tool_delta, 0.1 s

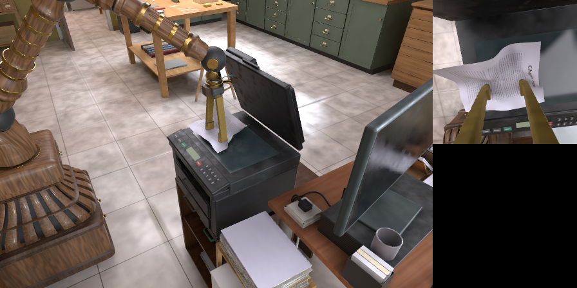R -22 724 1089, 0 100 0, 50 0 -86, 90. Camera 1585, -2 59 81, 100 3 0

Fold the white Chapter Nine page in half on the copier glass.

R503498520500500500499
